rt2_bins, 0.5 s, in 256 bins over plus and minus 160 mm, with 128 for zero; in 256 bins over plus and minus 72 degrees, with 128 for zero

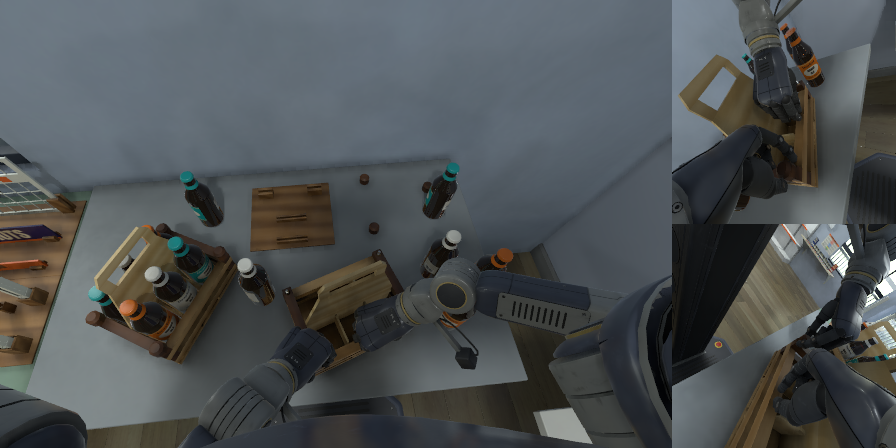R 218 -93 87, 12 5 -99, -32 95 1, 0, tips 15 36 124, 16 58 125, 6 44 74, -9 40 66, -21 39 59. L 179 25 110, 0 0 -100, -75 66 0, 4, tips -1 -33 125, 31 -60 126, 6 -44 75, -9 -40 67, -21 -40 60. Base. Head -6 60. Camera 96 -7 773, 50 -5 -87, -10 -99 0

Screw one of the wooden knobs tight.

0 128 128 128 128 128 128 254 128 129 128 128 128 128 128 128 128 128 128 128 128 128 128 128 128 128 128 128 128 209 143 133 128 114 123 128 128 128 128 128 128 128 128 128 128 128 128 128 128 128
